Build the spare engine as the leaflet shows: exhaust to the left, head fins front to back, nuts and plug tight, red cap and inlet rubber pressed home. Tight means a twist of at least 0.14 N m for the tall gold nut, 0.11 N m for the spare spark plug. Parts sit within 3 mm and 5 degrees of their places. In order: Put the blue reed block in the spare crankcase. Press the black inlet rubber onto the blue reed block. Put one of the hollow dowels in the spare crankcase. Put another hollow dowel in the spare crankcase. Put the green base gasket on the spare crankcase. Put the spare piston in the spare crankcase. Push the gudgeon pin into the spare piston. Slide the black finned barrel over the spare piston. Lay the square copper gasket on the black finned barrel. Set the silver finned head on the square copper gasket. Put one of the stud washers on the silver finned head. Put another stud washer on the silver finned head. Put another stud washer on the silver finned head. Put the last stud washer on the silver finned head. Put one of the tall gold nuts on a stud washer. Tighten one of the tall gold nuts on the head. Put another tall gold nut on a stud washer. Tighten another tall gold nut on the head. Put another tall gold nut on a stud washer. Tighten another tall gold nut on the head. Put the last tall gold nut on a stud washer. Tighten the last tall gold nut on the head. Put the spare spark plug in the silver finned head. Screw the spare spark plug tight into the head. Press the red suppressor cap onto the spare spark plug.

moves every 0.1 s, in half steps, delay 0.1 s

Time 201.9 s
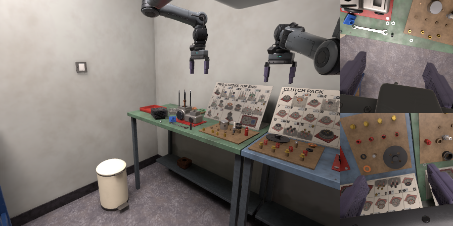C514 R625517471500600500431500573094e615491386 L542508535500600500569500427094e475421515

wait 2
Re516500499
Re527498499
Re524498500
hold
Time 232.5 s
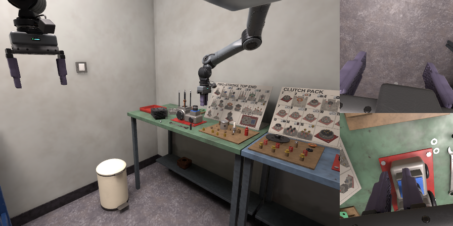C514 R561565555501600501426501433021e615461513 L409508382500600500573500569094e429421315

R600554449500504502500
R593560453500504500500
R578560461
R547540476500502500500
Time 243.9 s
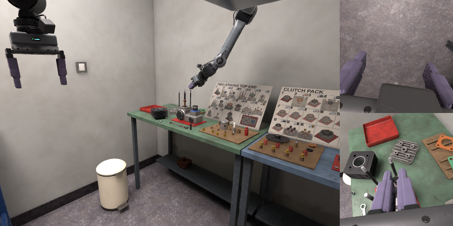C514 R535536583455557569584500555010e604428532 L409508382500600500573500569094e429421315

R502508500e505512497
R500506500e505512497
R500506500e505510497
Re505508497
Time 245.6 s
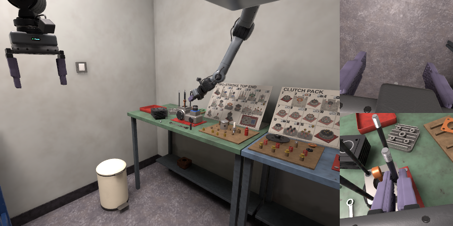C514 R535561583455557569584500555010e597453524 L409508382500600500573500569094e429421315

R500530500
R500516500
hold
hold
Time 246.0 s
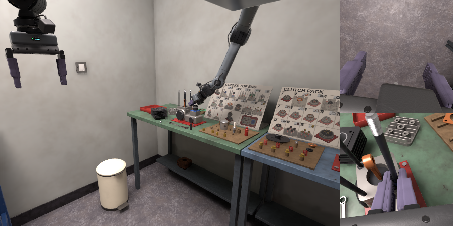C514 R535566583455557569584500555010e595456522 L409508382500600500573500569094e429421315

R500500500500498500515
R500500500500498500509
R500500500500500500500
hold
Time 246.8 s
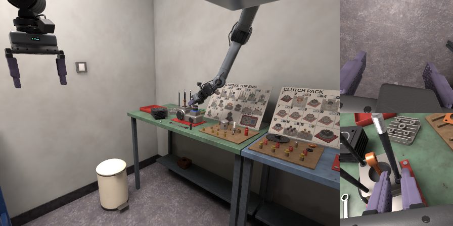C514 R537563580455557568584500555019e598453524 L409508382500600500573500569094e429421315

R520464467498504500500
R525446450494522499500
R531426430490542498505
R533418416490550496500
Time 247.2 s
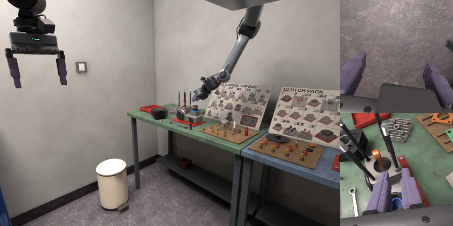C514 R543551568467561572592501540019e611444525 L409508382500600500573500569094e429421315

R533416414492552497500
R533416414494554497500
R532422420496550497505
R521454451498532498497
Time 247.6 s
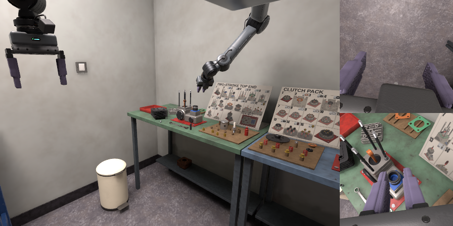C514 R550532550498565576600500503024e619440524 L409508382500600500573500569094e429421315

R509486485
R502500500
hold
hold
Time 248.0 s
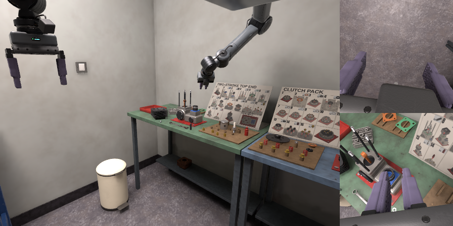C514 R551531548502565576600500497021e620441523 L409508382500600500573500569094e429421315

hold
B501498503
B504493511
B508486523
B512479535
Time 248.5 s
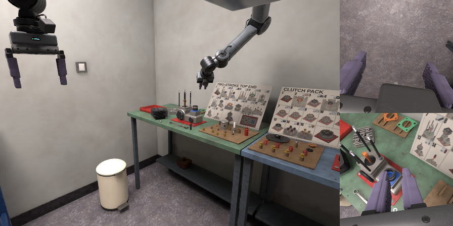C514 R548531550500565576600500500021e617441529 L410508381500600500571500570094e434421315

B516473545
B520467554
B523463562
B525459569
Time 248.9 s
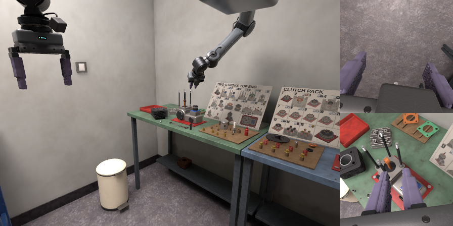C514 R530531563489565575599500515021e599441554 L418508375500600500560500580094e453420313

B527457573
B528456574
B528456574
B527457573
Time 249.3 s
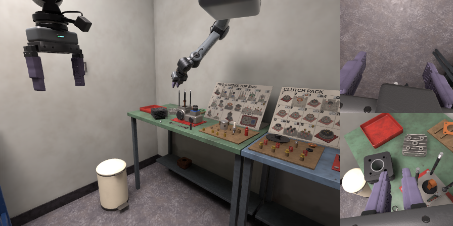C514 R499531577472565571593500537021e567441585 L432508369500600500540500592094e481420316

B525460569
B523463564
B520467556
B517472548
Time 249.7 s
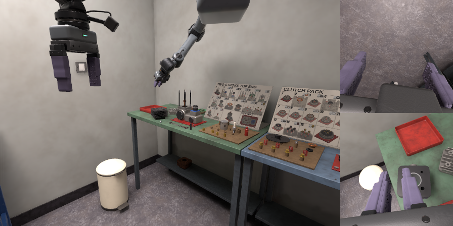C514 R468531583458565564583500555021e535441604 L446508366500600500520500598094e504420324

B513478537
B509485526
B505492514
hold
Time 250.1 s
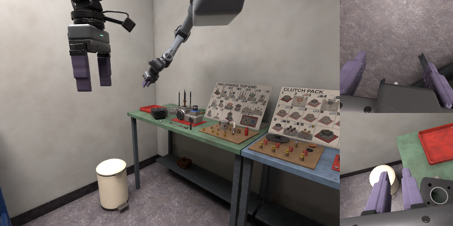C514 R452531584452565559577500564021e520441610 L453508366500600500510500600094e513421329

hold
hold
hold
hold
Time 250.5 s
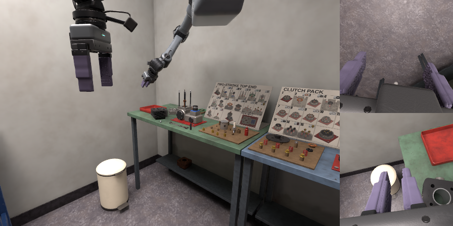C514 R452531584452565559577500564021e520441610 L453508365500600500510500600094e512421329

hold
R524538490500514500500
R549576478502528500500
R558592470502532498500
R555588473502534500500
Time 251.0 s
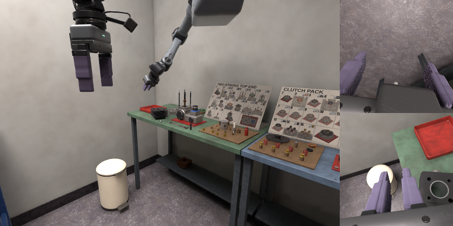C514 R458542581460564565585499553021e515452603 L453508365500600500510500600094e513421329

R559588476504534501500
R557588474506532501500
R557588474506532501500
R557586474506532503500
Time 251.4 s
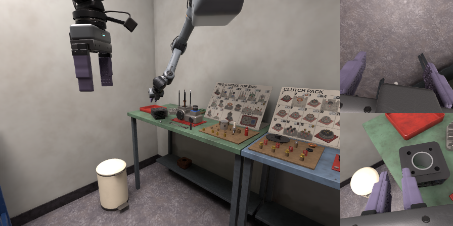C514 R471562575478562575596499529021e517470589 L453508366500600500510500600094e512421329

R555584473506532503500
R549576476506528501500
R533546485504518501500
R513516494
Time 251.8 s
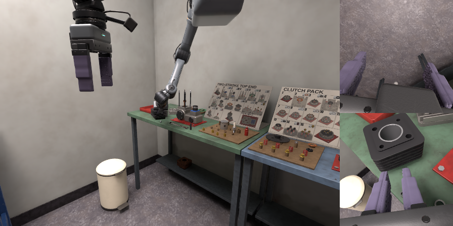C514 R483579570495558582600499507021e521483574 L453508365500600500510500600094e512421329

hold
hold
hold
R500500500
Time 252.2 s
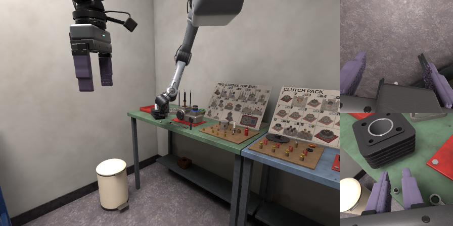C514 R483580570495558582600500506021e522483573 L453508366500600500510500600094e513421329

hold
R502500500
hold
hold
hold
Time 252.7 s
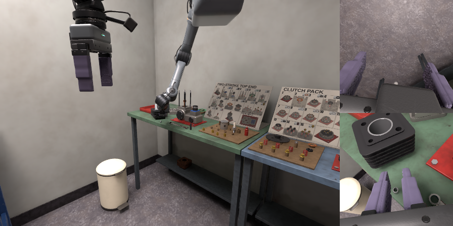C514 R484580570495558582600500506021e522483574 L453508366500600500510500600094e513421329

R490538500
R482572499
R489564494
R496536497
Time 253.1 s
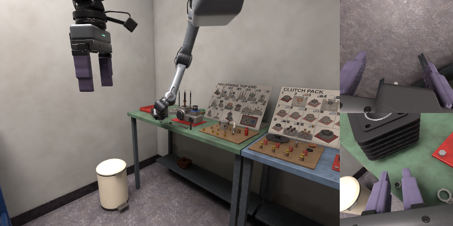C514 R481591569495557582600500506021e522488562 L453508365500600500510500600094e512421329

R502514502
R502504500
hold
R500500500500500500486
hold
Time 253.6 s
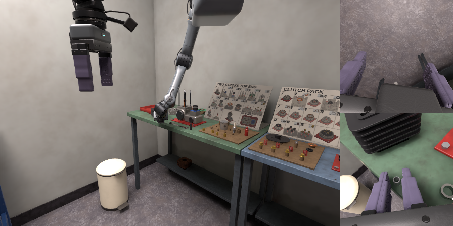C514 R481593570495558582600500506021e522489561 L453508366500600500510500600094e513421329

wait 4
R500500500500500500496
hold
hold
hold
Re493496505
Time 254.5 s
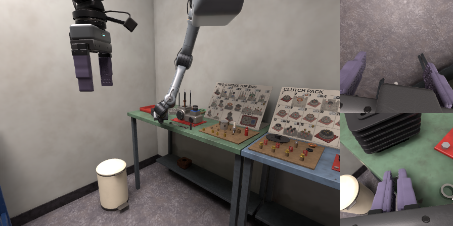C514 R481593570495557582600500506010e522489561 L453508366500600500510500600094e513421329

Re488492512
Re485492514
R500500500500500500500
Re487496506
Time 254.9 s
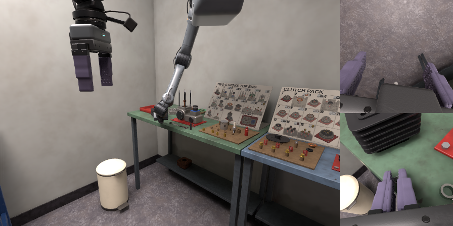C514 R481593570495557582600500506010e520487563 L453508366500600500510500600094e512421329

hold
Re482496499
Re477496492
R498500500e478496488
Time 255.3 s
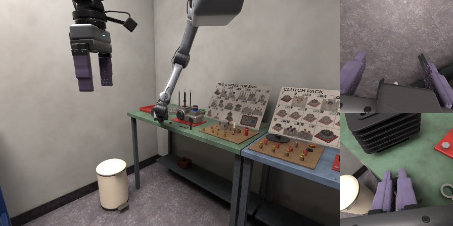C514 R481593570495557582600500506010e515486563 L453508366500600500510500600094e513421329

Re478498484
Re477498482
Re474498477
Re472498473
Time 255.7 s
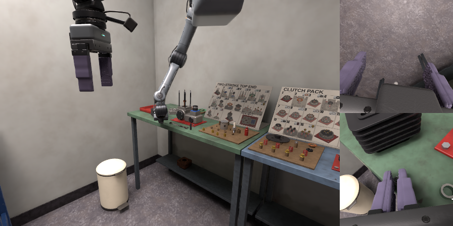C514 R481593570495557582600500506010e510486559 L453508366500600500510500600094e512421329

Re471498470
Re471496467
Re470496462
Re472496463
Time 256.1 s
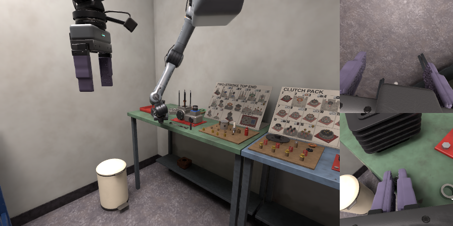C514 R481593570495557582600500506010e504485552 L453508366500600500510500600094e512421329

R500486500e482494487
R502466500500502500500e492490521
R515452507486520510500
R527446511468540523500
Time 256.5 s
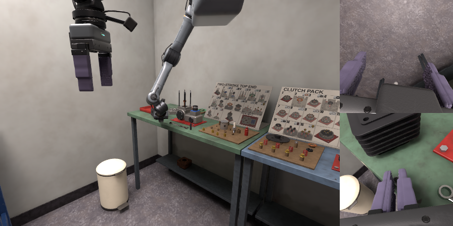C514 R482588569496559581600501504010e502482558 L453508365500600500510500600094e513421329

R529442519463554528500
R527440519463560528500e522444616
R528440513465564524500e495420607
R530438513466566518500e496408603
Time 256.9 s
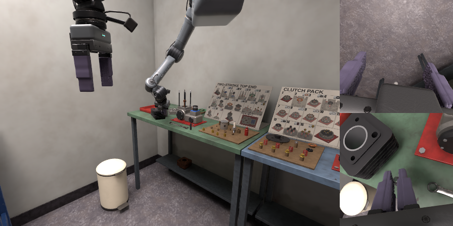C514 R488575572510580559591517461010e507470584 L453508365500600500510500600094e513420329

R534438512467568513500e507404597
R535438510468570507500e517400588
R533436508471572503500e536410575
R533436506472572499500e558424565
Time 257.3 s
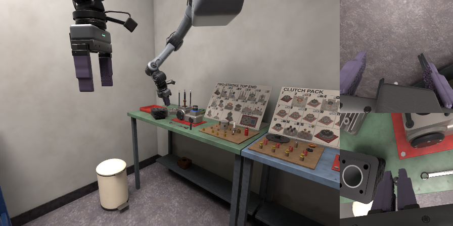C514 R496561575526592529557510418010e511449604 L453508366500600500510500600094e513421329

R533436508474572496500e564432554
R529432509477572490500
R527432507478572486500
R529436507479570480500
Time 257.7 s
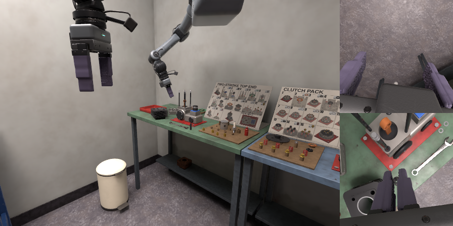C514 R503546577538592495505493400010e525435614 L453508366500600500510500600094e513421329

R529444509480568474500
R527454509481568470500
R527468509482564466500
R527482511485562461500
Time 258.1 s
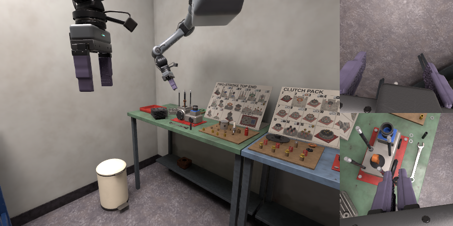C514 R510534579545580461452485414010e532429616 L453508366500600500510500600094e513421329

R527492511485558457500
R527496511484554454500e473524491
R517504507489534468500e469518491
R503512505496512489500e479512492
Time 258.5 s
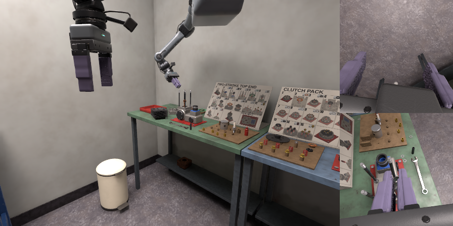C514 R516533582545559433418498443010e527433615 L453508366500600500510500600094e513421329

R502512500
hold
R500502500502498500500
R500500500
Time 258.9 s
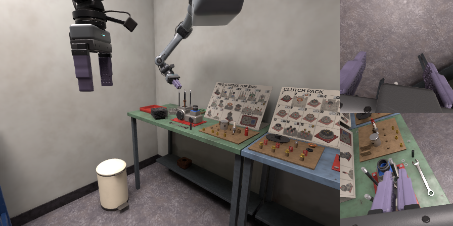C514 R516534582545558432416500445010e526434614 L453508366500600500510500600094e512421329

R500500500500500500500
hold
hold
R500504500
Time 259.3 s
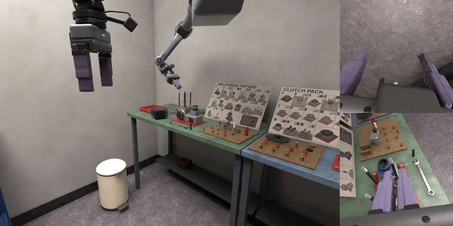C514 R516535582545558432417500445010e526434614 L453508366500600500510500600094e512421329

R500510500
R500510500
R500508500e488498500
R500508500e488496500
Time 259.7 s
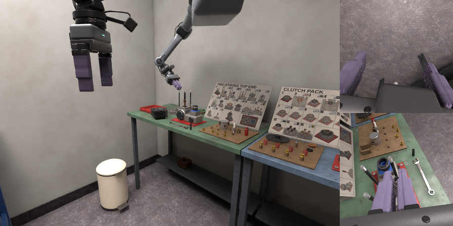C514 R516536582545558432417500445010e524435614 L453508365500600500510500600094e513421329

R498508500e492500499
hold
hold
R500526500
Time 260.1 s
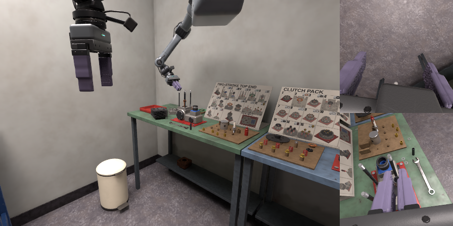C514 R516537582545558432417500445010e523435614 L453508366500600500510500600094e513421329

R500550500
R500558498
R500556500
R500558500
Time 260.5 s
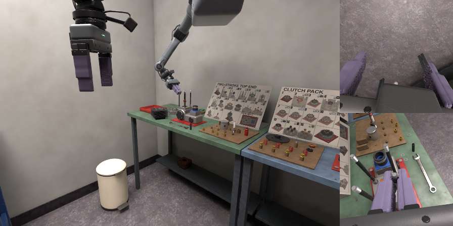C514 R516548582545557432416500445010e517444608 L453508366500600500510500600094e512421329

R500558500
R500558500
R500554500
R500544500e474538461
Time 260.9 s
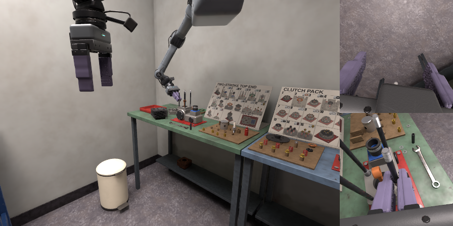C514 R516560582545557432417500445010e510456599 L453508366500600500510500600094e512421329

R500532500e483528471
R500516500e493516484
R500506500e499504496
hold
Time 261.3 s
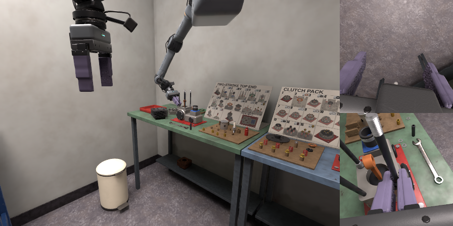C514 R516566582545558432417500445010e508460595 L453508366500600500510500600094e512421329

hold
R500502500500500500514
R500502500500500500509
hold
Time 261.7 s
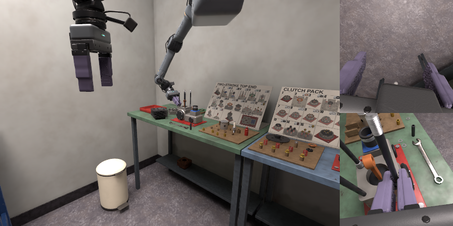C514 R516566582545557431416500445010e507460594 L453508366500600500510500600094e513421329

hold
hold
hold
hold
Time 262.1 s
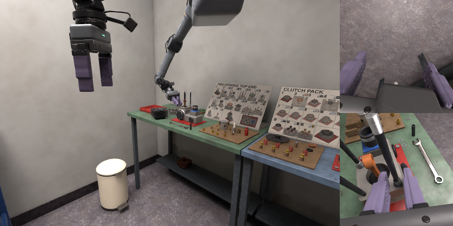C514 R516566582545557432416500445024e508460594 L453508366500600500510500600094e513421329

hold
R498498500500500500505
hold
R499498504
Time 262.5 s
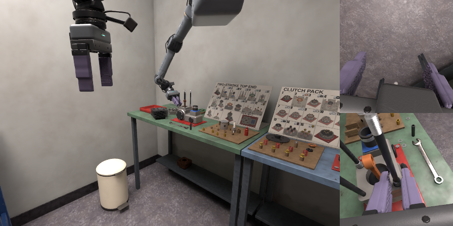C514 R516566582545557432416500445019e508460594 L453508366500600500510500600094e513421329

R493488515
R483474526
R478466531e488474512
R481460527500500500540e490462523
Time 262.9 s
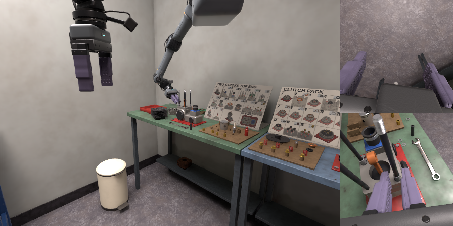C514 R512561586545558432416500445019e505457596 L453508366500600500510500600094e513421329

R493430517500500500540e519430554
R502396511500498500540e545392579
R524392525505482507540
R546410537508464514527
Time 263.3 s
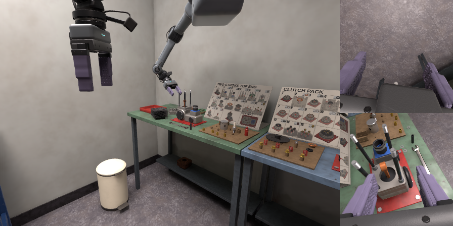C514 R513542591547560436420499440077e514436610 L453508366500600500510500600094e513421329

R567444548509450516500
R577476560509440518500
R580496565508434514500
R578510566508432510500
